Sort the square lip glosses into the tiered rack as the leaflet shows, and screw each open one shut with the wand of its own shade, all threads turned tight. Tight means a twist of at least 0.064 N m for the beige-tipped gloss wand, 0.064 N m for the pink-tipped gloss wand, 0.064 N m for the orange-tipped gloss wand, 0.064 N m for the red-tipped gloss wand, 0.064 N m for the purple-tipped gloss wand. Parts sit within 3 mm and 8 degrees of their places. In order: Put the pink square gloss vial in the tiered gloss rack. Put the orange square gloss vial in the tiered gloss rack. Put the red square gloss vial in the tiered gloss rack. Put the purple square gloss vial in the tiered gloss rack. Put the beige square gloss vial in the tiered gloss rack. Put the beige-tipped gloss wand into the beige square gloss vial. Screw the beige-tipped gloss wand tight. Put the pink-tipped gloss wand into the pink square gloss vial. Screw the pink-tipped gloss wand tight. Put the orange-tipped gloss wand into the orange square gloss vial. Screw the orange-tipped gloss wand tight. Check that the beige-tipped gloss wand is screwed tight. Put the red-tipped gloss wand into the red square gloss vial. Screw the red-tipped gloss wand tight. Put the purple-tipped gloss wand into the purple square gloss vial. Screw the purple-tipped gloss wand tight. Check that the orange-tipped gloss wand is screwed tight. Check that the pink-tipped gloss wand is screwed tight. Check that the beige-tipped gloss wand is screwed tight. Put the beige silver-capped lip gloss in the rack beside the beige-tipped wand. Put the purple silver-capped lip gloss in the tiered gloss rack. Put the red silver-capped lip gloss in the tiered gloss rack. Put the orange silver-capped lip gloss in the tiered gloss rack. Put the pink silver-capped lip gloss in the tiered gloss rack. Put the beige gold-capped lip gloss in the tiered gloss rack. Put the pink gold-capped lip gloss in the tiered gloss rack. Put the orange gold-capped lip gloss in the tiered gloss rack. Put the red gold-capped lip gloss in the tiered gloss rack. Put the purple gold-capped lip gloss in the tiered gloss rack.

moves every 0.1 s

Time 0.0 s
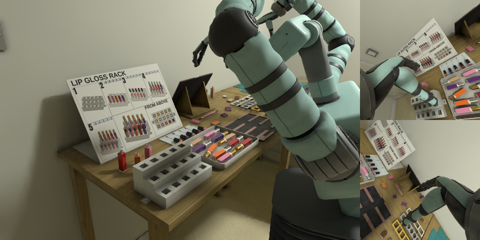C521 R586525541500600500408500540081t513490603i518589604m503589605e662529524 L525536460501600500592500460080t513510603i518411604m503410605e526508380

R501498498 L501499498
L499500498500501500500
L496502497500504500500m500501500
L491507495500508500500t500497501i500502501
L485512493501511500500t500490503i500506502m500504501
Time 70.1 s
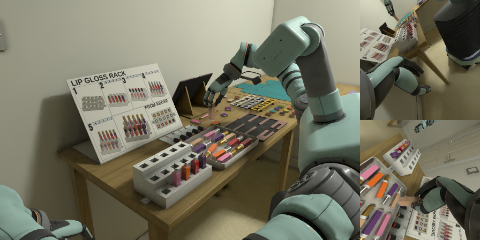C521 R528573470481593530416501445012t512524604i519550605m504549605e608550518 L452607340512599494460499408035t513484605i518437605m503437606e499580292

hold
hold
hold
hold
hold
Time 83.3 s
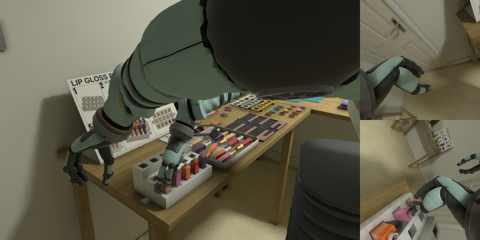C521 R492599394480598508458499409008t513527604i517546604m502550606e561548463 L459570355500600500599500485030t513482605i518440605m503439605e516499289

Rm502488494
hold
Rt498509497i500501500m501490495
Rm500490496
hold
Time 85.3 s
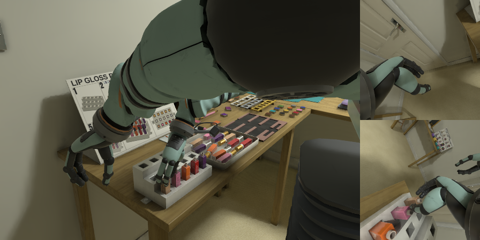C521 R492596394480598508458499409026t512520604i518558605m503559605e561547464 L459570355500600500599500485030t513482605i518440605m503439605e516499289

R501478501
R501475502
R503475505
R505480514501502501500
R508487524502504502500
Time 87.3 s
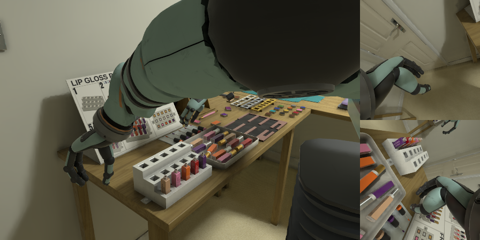C521 R508589472472593525434500425026t512520604i518558605m503559605e601535507 L460570355500600500599500485030t513482605i518440605m503439605e516499289

R506508543
R506508541
R506509537
R504513528
R503517518
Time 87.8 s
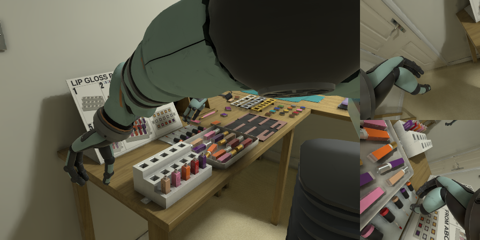C521 R511596492472593524434500425026t512520604i518558605m503559605e607536508 L460570355500600500599500485030t513482605i518440605m503439605e516499289

R502519509
R501520502
R500515500
R501509500
hold
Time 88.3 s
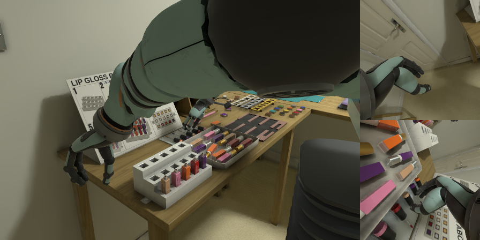C521 R511605494472593525434500425026t512520604i518558605m503559605e607542507 L460570355500600500599500485030t513482605i518440605m503439605e516499289

R501500499
hold
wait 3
R500498499
hold
R501498499
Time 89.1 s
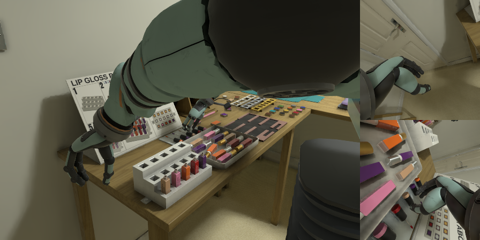C521 R511605493472593525434500425026t512520604i518558605m503559605e606542506 L460570355500600500599500485030t513482605i518440605m503439605e516499289

R501498499
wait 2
R501500499
R501502499
R501506498t501504500i500498500m500499500
R501508498t500501500i500500501
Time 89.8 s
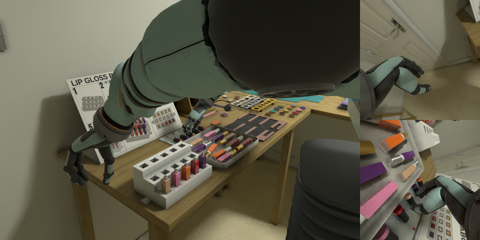C521 R511607493472593525434500425024t513522604i518557605m503559605e606543506 L460570355500600500599500485030t513482605i518440605m503439605e516499289

R501508499
R502507499i500501500
R502505499
R501502500
R500500500
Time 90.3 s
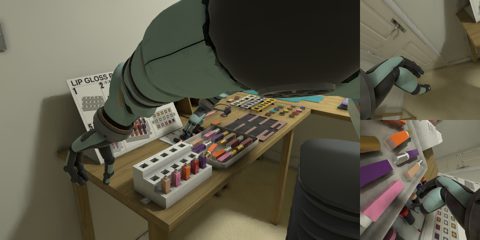C521 R511611493472593525434500425024t513521604i518558605m503558605e606545505 L460570355500600500599500485030t513482605i518440605m503439605e516499289

hold
R501500499501501500500
hold
R501500500500500500500m501501501
hold
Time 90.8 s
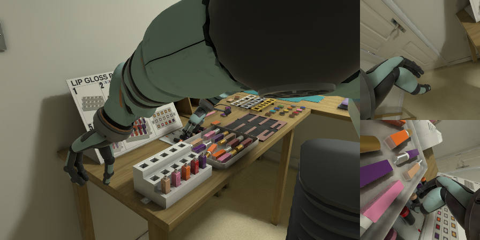C521 R511611493472593525434500425024t513521604i518558605m503558605e606545505 L460570355500600500599500485030t513482605i518440605m503439605e516499289

hold
R501500500
R501500501t500502500i500497500m500497500
Rt500504500i500495500m500495500
Ri500495500m500495500
Rt500504500i500495500m500495500
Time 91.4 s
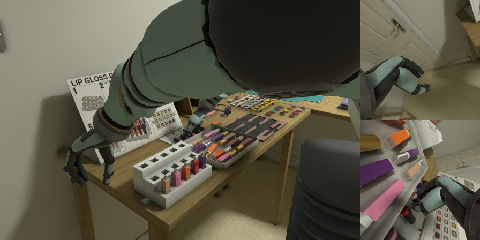C521 R511611493472593525434500425017t513524604i517554605m504554605e606546505 L460570355500600500599500485030t513482605i518440605m503439605e516499289

Rt500503500i500495500m500495500
Rt500499500i500494500m500499500
Rt500502499i500498499m500499499
Rt501507498i500496498m500498498
Rt501512497i500494497m500496498
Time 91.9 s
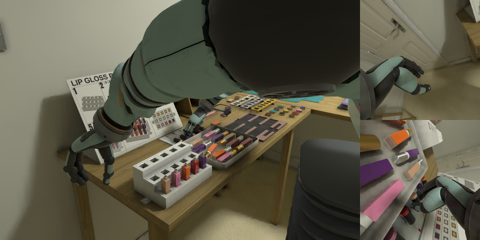C521 R511611493472593525434500425014t513524604i517552605m503551605e606546505 L460570355500600500599500485030t513482605i518440605m503439605e516499289

Rm500497499
hold
Rt500508498i500494498
Rt500506499i500495499
hold
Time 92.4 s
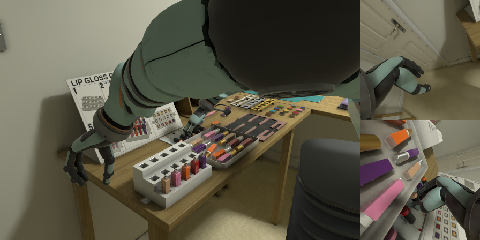C521 R511611493472593525434500425013t513525604i518552605m503551605e606546505 L460570355500600500599500485030t513482605i518440605m503439605e516499289

Rm500498499
Rt501509497m500497499
R501497500
R501493500t501510497i499493498m500496499
R501488499t501508498i499494498
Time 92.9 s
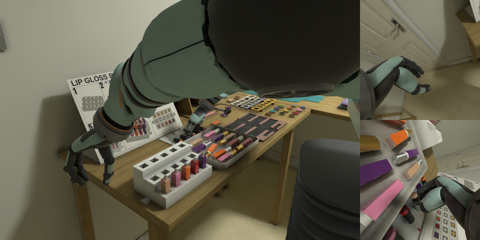C521 R511610493472593525434500425013t513526604i518552606m503551605e606545505 L460570355500600500599500485030t513482605i518440605m503439605e516499289

R501483498t501507498
R501479497498501499500
R501476496495502497500m501497499
R501473493491504496500
R502471491487506495500
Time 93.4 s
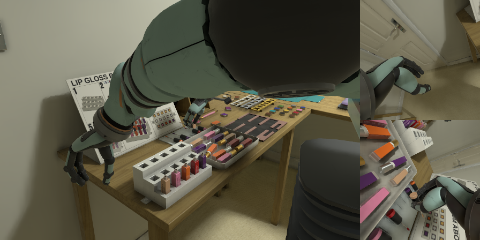C521 R511599491476595519431497428013t513525604i517551605m504550605e607539507 L460570355500600500599500485030t513482605i518440605m503439605e516499289

R502470489485506494500e496485503
R502472488485506494500t500510498
R500476484486507494500t500511497i500493498
R497480478486507494500m500496499
R495486471486506494500t500510497
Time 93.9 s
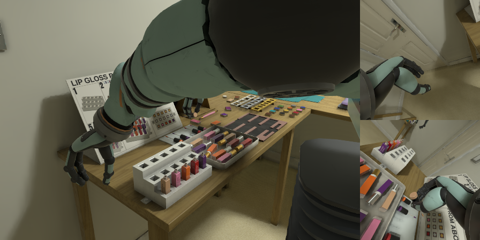C521 R511585482489599494421487440013t513526604i517551605m504551606e605532509 L460570355500600500599500485030t513482605i518440605m503439605e516499289

R493490466486506494500t501511497m500496498
R493492463485506494500
R493492463485507494500
R493493463486507494500
R493493463486506494500
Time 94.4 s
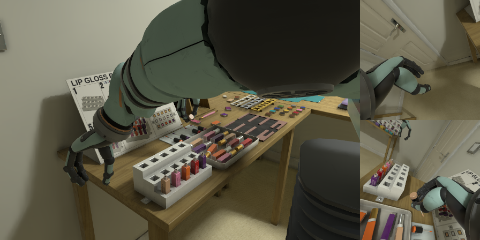C521 R507581461498595468413483455013t513526604i517551605m504551605e597534506 L460570355500600500599500485030t513482605i518440605m503439605e516499289

R493493464486506494500
R493493464486507494500e485503492
R493493464486507495500
R494493464485507495500
R494492463485507494500
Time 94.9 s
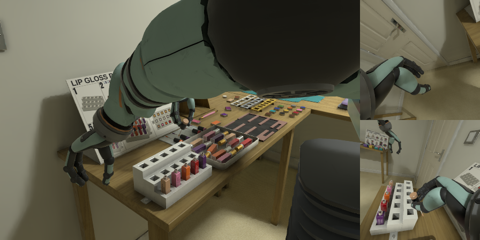C521 R502577440503582443406483471013t513526604i517551605m504551605e590536501 L460570355500600500599500485030t513482605i518440605m503439605e516499289

R494493463486506494500
R494493463486506495500e484503489
R494493463486507495500
R493493463486507494500
R494494464486507494500t501510497
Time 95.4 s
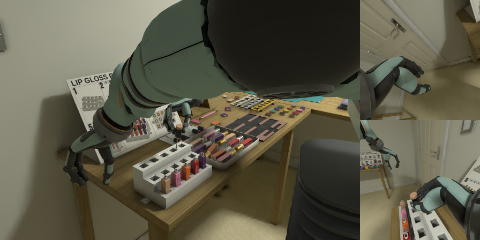C521 R498574418503563423401489487012t513526604i517551605m504550605e581537495 L460570355500600500599500485030t513482605i518440605m503439605e516499289

R494495466486507495500t501511497
R494498469487506495500
R493502473490505496500t501510497
R493506478493504497500t501511497
R493508482494503498500
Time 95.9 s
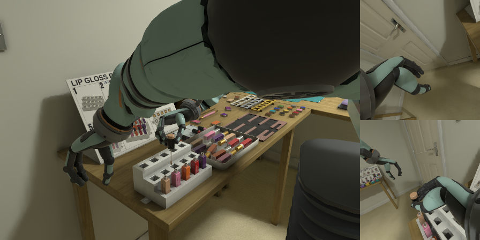C521 R493574401500545411400497499012t513526604i517551605m504550605e572539487 L460570355500600500599500485030t513482605i518440605m503439605e516499289

R494507484495503498500t501509497i500494498m500497499
R497505488496502499500t501508498
R498503493498501500500i500495498m500498499
R500500497499501500500
Ri500495499
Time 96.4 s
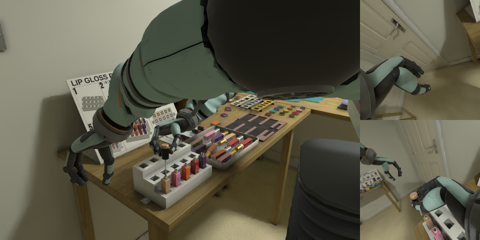C521 R490577396498539408400499502013t513526604i518551605m504551605e570544481 L460570355500600500599500485030t513482605i518440605m503439605e516499289

hold
hold
hold
hold
R503498501
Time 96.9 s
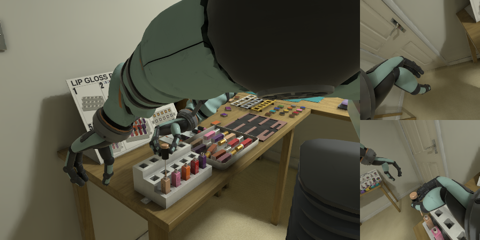C521 R490577396498539408400499502013t513526604i518552606m504551605e570544481 L459570355500600500599500485030t513482605i518440605m503439605e516499289

hold
hold
hold
R502498499501500500500
R502498499502500500500
R501499500504500500500
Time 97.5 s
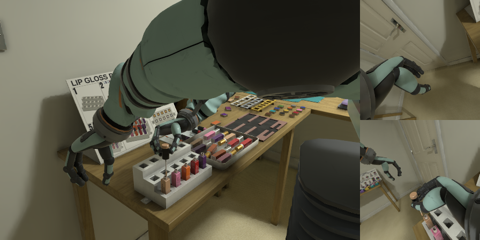C521 R490577396498541409400499502013t513526604i518552606m504551605e569541482 L459570355500600500599500485030t513482605i518440605m503439605e516499289

R501499501506500500500
R501499501505500500500
R501499501504500500500
Rt502508498i499494498
hold
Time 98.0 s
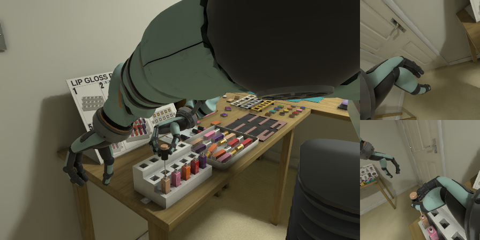C521 R490578396498547412400499502013t513526604i518552606m504551605e564529480 L459570355500600500599500485030t513482605i518440605m503439605e516499289

hold
R502499500
R502500499
R502501499
R502502500
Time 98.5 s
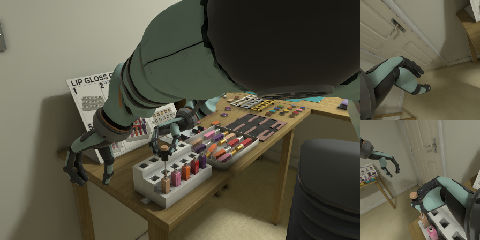C521 R490579396498547412400499502013t513526604i517551606m504551605e564530480 L459570355500600500599500485030t513482605i518440605m503439605e516499289

R502503500
R502504500
R502505500
R503506500
R503507500
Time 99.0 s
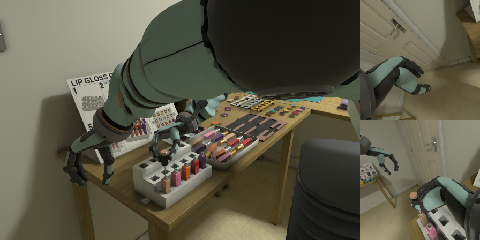C521 R490582396498548412400499502013t513526604i517551606m504551605e566536480 L459570355500600500599500485030t513482605i518440605m503439605e516499289

R502508500
R502510500
R502510500
R502508500
R502507500
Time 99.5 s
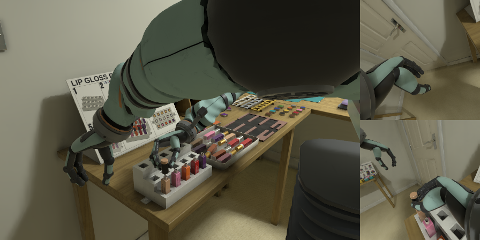C521 R490588397498547412400499502013t513526604i517552606m504551605e569547479 L460570355500600500599500485030t513482605i518440605m503439605e516499289

R502506499
R502504500
R502502500
hold
R502499500
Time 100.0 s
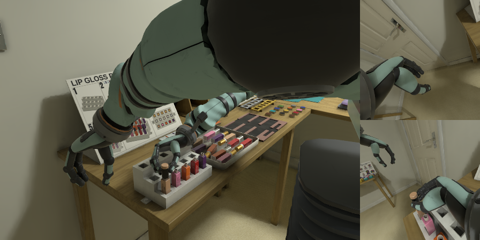C521 R490591396498547412400499502013t513526604i517551606m504551605e571551477 L459570355500600500599500485030t513482605i518440605m503439605e516499289

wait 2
Rt500506498i500496498m500499500
Rt500502500i500499500
Rt500499500i500501500m500501500
Rt500499500i500501500m500501500
Rt500498500i500502500m500502500
Rt500498500i500502500m500503500
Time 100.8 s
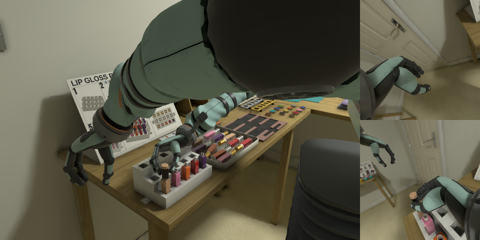C521 R490592396498547412400499502017t513523604i518554606m504552605e571551477 L460570355500600500599500485030t513482605i518440605m503439605e516499289

Rt500495500i500507500m500507500
Rt500495500i500507500m500507500
Rm500506500
hold
hold
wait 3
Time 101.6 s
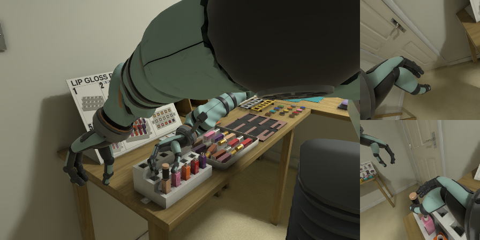C521 R490592396498547412400499502030t513518604i518561606m504561605e571551477 L459570355500600500599500485030t513482605i518440605m503439605e516499289

R502496503
R502493506
R503489511
R503485515i500499500
R504483517502499501500
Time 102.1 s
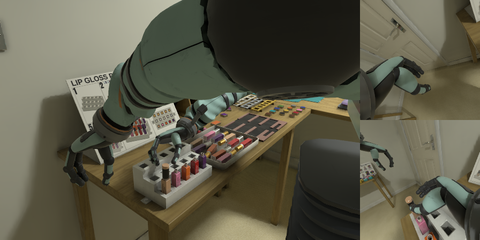C521 R490587402498548412400499502030t513518604i518561606m504561605e573549481 L460570355500600500599500485030t513482605i518440605m503439605e516499289

R507481516504498502500t500501500m500499500
R510480515508495504500
R512479514513493506500i500499500m500498500e500469515
R512479514515492506500t500504499i500496499m500499500
R513481516515492506500t500501500i500499500
